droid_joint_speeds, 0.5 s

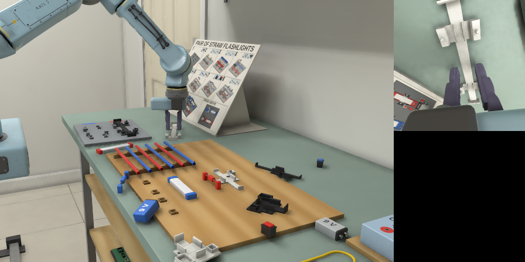R joints -19 53 -31 95 25 50 70, 611 -15 23, 0 0 -100, -91 41 0, 22. Torso joints 526. Base. Camera 155 -1092 333, 42 87 -27, 90 -44 0

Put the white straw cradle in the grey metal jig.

[0.00, 0.02, 0.02, 0.02, 0.04, -0.05, 0.00, 0.69, 0.000, 0.000, 0.000, 0.000]
